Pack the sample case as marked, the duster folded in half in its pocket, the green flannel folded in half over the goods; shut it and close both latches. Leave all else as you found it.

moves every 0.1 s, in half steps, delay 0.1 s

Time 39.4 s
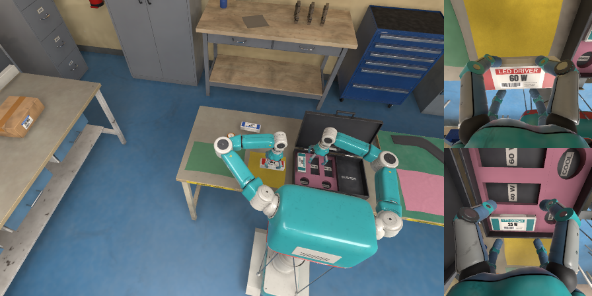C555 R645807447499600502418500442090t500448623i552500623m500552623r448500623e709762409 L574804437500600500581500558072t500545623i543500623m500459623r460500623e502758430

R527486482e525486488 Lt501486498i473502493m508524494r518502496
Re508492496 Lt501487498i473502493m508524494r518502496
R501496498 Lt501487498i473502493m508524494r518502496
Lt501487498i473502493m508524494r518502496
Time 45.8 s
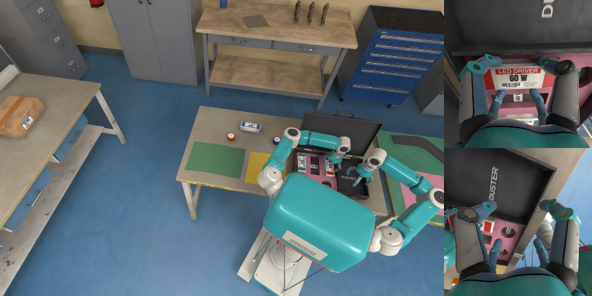C555 R689805412500600500439500420090t500448623i552500623m500552623r448500623e739763361 L669831448499600497555498416072t500545623i543500623m500459623r460500623e598777461

Lt501487498i473501493m508524494r518501496
Lt501487498i474501494m506523495r517501496
L499496497t500494499i487501498m503511498r509501498
Lt500501500i500500501m500500501r500500501
Lt500502500i502500500m500499500r499500500
Lt500503500i503500500m500498500r497500500
Lt500504500i503500500m500497500r497500500
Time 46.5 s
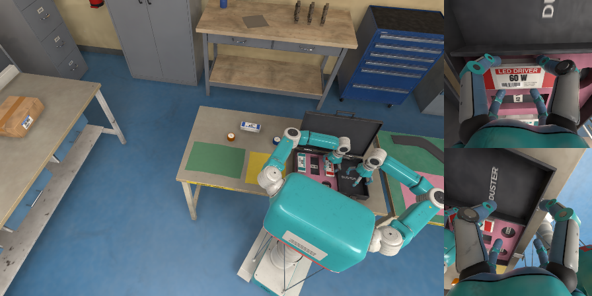C555 R689805412500600500439500420090t500448623i552500623m500552623r448500623e739763361 L669831448499600497555498416078t500548623i545500624m500456623r457500623e598777461

Lt500507500i507500500m500492500r490500500
L500498500i508500500m500491500r489500500
Lt500501500i509500499r493500500
Li509500499m500497500
Li510500499m500500499
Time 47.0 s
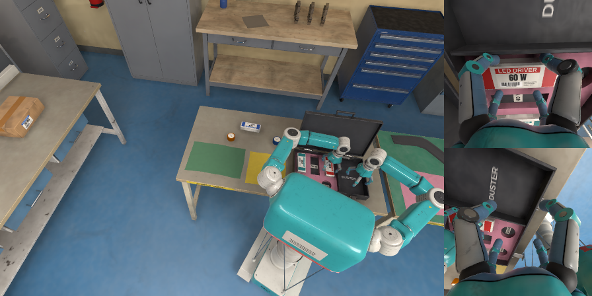C555 R689805412500600500439500420090t500448623i552500623m500552623r448500623e739763361 L669831448499600497555498416090t500552623i547500624m500448623r448500623e597777461

L501484498i510500499m500501500
L499464497i511500499
L488450497500498500500i509500498
L470444499500496500500i504500499
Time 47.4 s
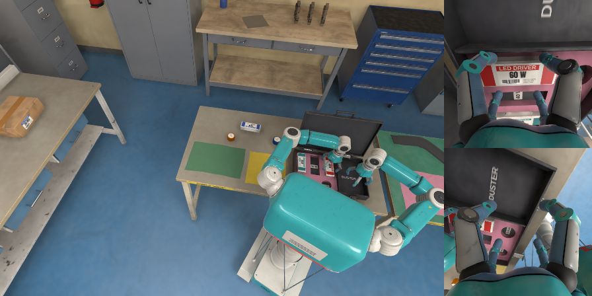C555 R689805412500600500439500420090t500448623i552500623m500552623r448500623e739763361 L669828448499600497555498417089t500551623i553500623m500449623r448500623e597775461

L441450501500492500500i497500500
L417462504500484500500i494500501
L402470505500478500500
L395472505499474502500
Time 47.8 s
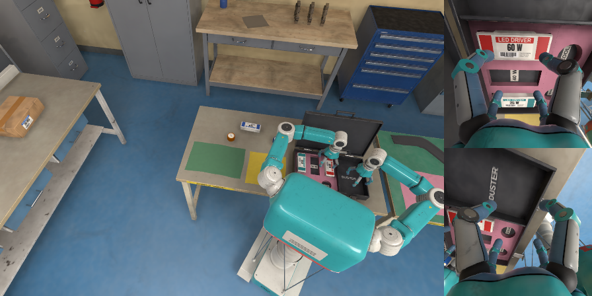C555 R689805412500600500439500420090t500448623i552500623m500552623r448500623e739763361 L657818448500600498561498421089t500551623i554500623m500449623r448500623e587771466

L394474510501472503500
L395478518501472503500
L397480526500470500500
L399484530500470500500
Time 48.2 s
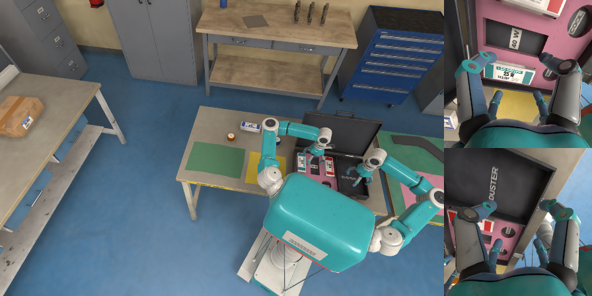C555 R689805412500600500439500420090t500448623i552500623m500552623r448500623e739763361 L631812452500600498578499437089t500551623i552500623m500449623r448500623e559767472

L403486533499470502500
L404488538499470502500
L406492545502470501500
L406496552502470501500
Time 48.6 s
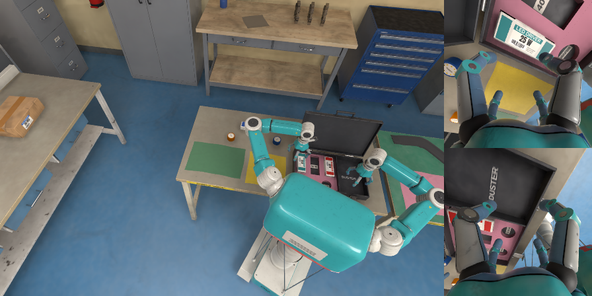C555 R689805412500600500439500420090t500448623i552500623m500552623r448500623e739763361 L610810460501600498590499457089t500551623i551500623m500449623r448500623e535764468

L410500557499468502500
L413502559499468502500
L419506566502468501500
L423508571502468501500
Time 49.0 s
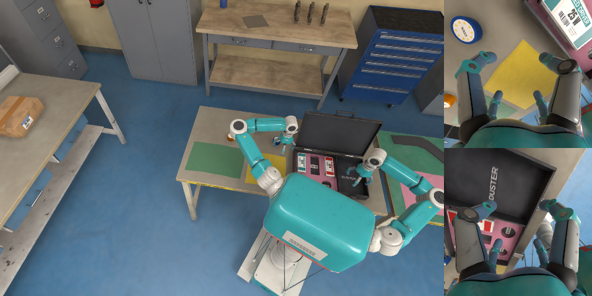C555 R689805412500600500439500420090t500448623i552500623m500552623r448500623e739763361 L592811471500600498597499477089t500551623i551500623m500449623r448500623e520761462

L426508576502466501500
L430508578502466501500
L433510580502466501500e481492485
L437508585503466499500e491494492
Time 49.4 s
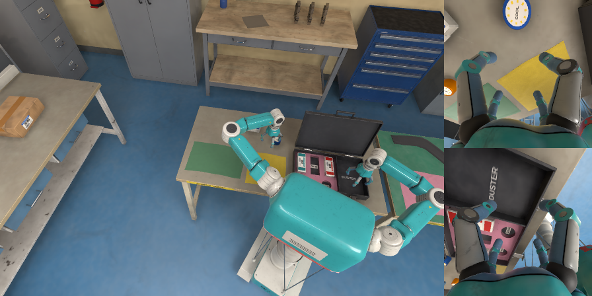C555 R689805412500600500439500420090t500448623i552500623m500552623r448500623e739763361 L574814489500600499600500505089t500551623i551500623m500449623r448500623e510758454

L442508589503464499500
L445510588502464501500
L447514585502464501500
L453514582502464501500
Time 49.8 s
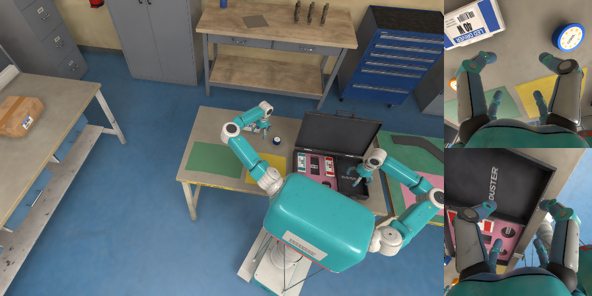C555 R689805412500600500439500420090t500448623i552500623m500552623r448500623e739763361 L561817509500600500595500532089t500551623i551500623m500449623r448500623e512761456

L461514578502468501500
L470514576502478501500
L475510565502488501500
L481508550502494501500
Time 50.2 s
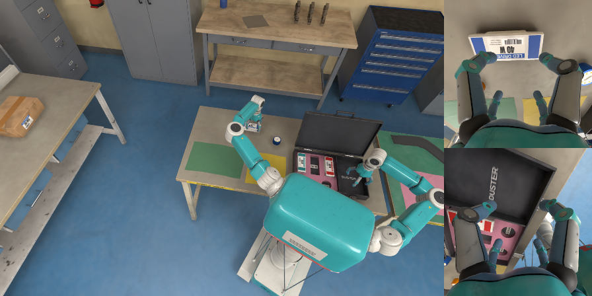C555 R689805412500600500439500420090t500448623i552500623m500552623r448500623e739763361 L553821526500600500586500551089t500551623i551500623m500449623r448500623e521766462

L489504531
hold
hold
hold
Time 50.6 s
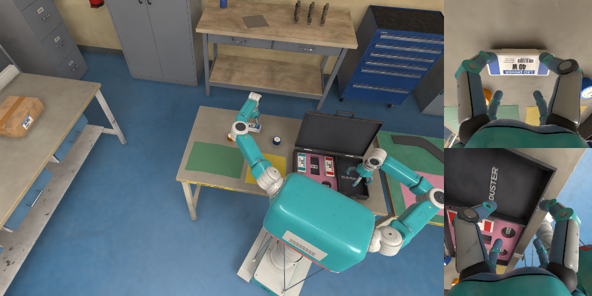C555 R689805412500600500439500420090t500448623i552500623m500552623r448500623e739763361 L551822532500600500585500552089t500551623i551500623m500449623r448500623e524767464

L498500499t500502500i502500500m500498500r499500500
L499512502t500509500i508500500m500492500r492500500
L501526503m500492500
L503536502500502500500t500506500
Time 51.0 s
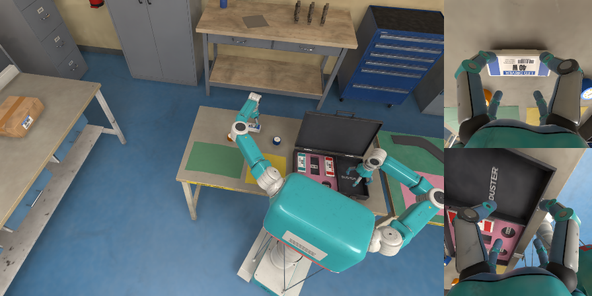C555 R689805412500600500439500420090t500448623i552500623m500552623r448500623e739763361 L551824532500600500585500552098t500556623i555500623m500445624r445500624e525769464

L503538502
L502534501
L499526502
L500514500
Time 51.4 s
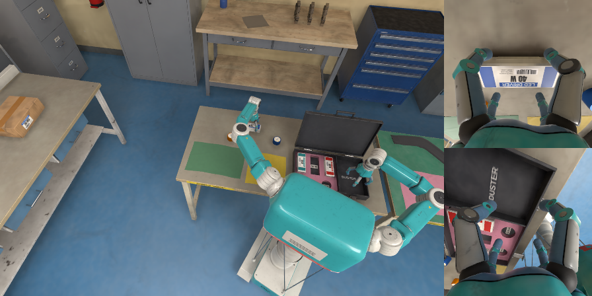C555 R689805412500600500439500420090t500448623i552500623m500552623r448500623e739763361 L552833533500600500586500552105t500559623i559500623m500441623r441500623e526773465

hold
hold
hold
Lt500490500i492500500m500508500r508500500
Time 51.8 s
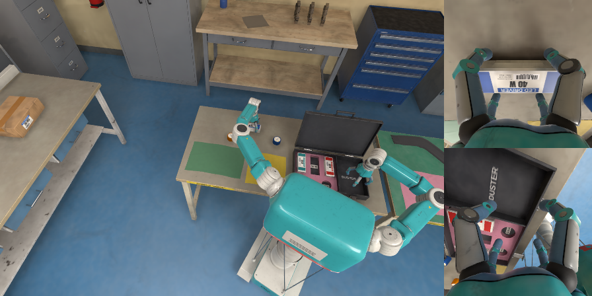C555 R689805412500600500439500420090t500448623i552500623m500552623r448500623e739763361 L552834533500600500586500552105t500559623i559500623m500441623r441500623e526773465

Lt500486500i488500500m500511500r511500500
Li488500500m500511500r511500500
Li488500500m500511500r511500500
Li488500500m500511500r512500500
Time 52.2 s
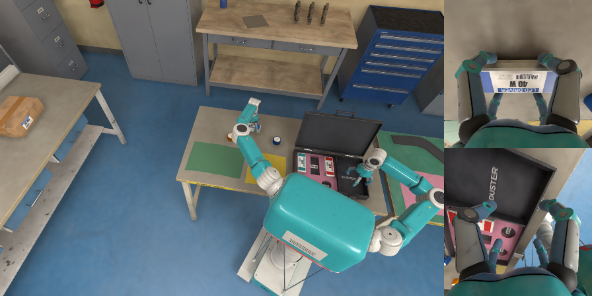C555 R689805412500600500439500420090t500448623i552500623m500552623r448500623e739763361 L552834533500600500586500552082t500547623i548500623m500451623r451500623e526773465

Lt500498500i488500500m500512500r512500500
Lt500495500i501500500m500499500r499500500
Lt500502500i495500499m500504499r504500499
Lt500495499i484500497m500515497r514500497
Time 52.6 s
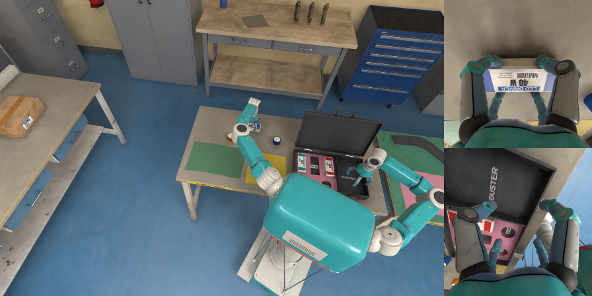C555 R689805412500600500439500420090t500448623i552500623m500552623r448500623e739763361 L552834533500600500586500552076t500545623i544500624m500455624r456500624e526773465

Lt500488498i474500494m500526494r525500494
Lt500485497i472500492m500527493r526500493
Lt500486498r524500494
L498484499
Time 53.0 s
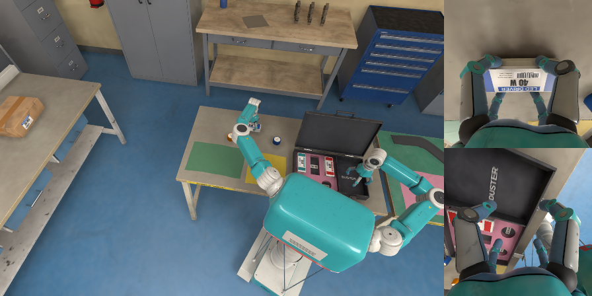C555 R689805412500600500439500420090t500448623i552500623m500552623r448500623e739763361 L552835533500600500586500552073t500544623i542500623m500458623r459500623e526773465

L499464497i473500493
L508448488501504498500
L521444476501514498500m501526493
L532450461500524500500
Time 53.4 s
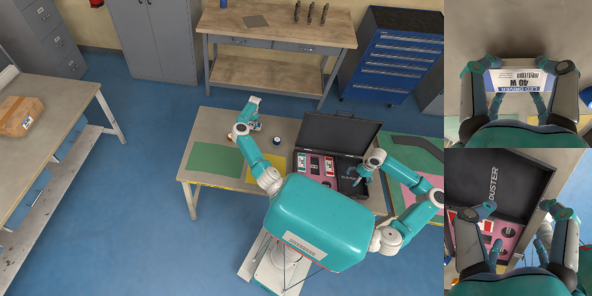C555 R689805412500600500439500420090t500448623i552500623m500552623r448500623e739763361 L553827531500600501587499549073t500544623i542500623m500458623r459500623e524769464

L541460443500532500500
L546468430500536500500
L544474421498538499500
L546480415498538499500m501526493
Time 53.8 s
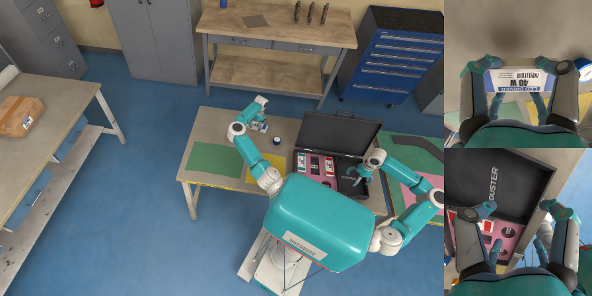C555 R689805412500600500439500420090t500448623i552500623m500552623r448500623e739763361 L562820519500600501596500526073t500544623i542500623m500458623r459500623e517764460

L548482412500538500500m501526493
L551480409500538500500m501526493
L553480405500538500500m501526493
L556482405498538499500m502526493e504486501
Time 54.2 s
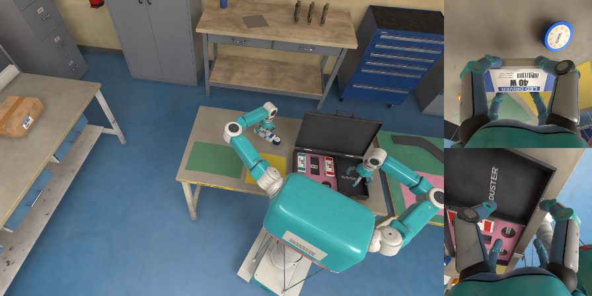C555 R689805412500600500439500420090t500448623i552500623m500552623r448500623e739763361 L574817499500600501600500497073t500544623i542500623m500458623r459500623e514761457

L560484405498538499500i473501493m502526494r524501494
L563486408500538500500i473501493m502526494r524501494
L565486409499538502500i473501493m502526493r524501494
L570486412497538501500i473501493m502525493r524501494
